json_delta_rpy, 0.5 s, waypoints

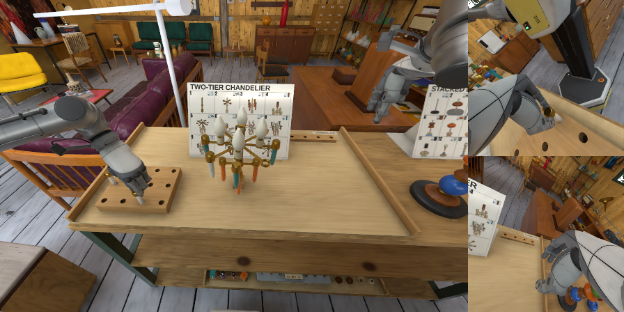R 562 -340 1113, 0 0 -100, 91 -42 0, 46, tips 13 19 134, 25 82 135, 7 82 135, -11 44 71. L 445 306 902, 0 0 -100, 50 87 0, 9, tips 15 -32 134, 17 -66 135, 7 -47 80, -11 -43 71. Base. Camera 137 4 1333, 74 3 -67, 4 -100 0

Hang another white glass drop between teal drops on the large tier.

{"right": {"position": {"x": -0.1, "y": 0.3, "z": 0.2}, "rotation": {"roll": 0.1, "pitch": 0.0, "yaw": 0.0}, "thumb": {"thumb_x": 0.5, "thumb_y": -0.5, "thumb_z": 0.3}, "index": {"index_x": 0.0, "index_y": 0.1, "index_z": 0.0}, "ring": {"ring_x": 0.0, "ring_y": -0.4, "ring_z": -0.6}}, "left": {"position": {"x": 2.2, "y": -2.7, "z": 44.4}, "grip": 0.00, "thumb": {"thumb_x": 0.7, "thumb_y": -8.4, "thumb_z": -2.3}, "index": {"index_x": 0.5, "index_y": 6.1, "index_z": -1.4}, "middle": {"middle_x": 0.1, "middle_y": -0.2, "middle_z": -5.6}, "ring": {"ring_x": 0.0, "ring_y": 0.0, "ring_z": -5.2}}, "base": {"forward": 0.0, "left": 0.1, "turn_left": 0.0}}
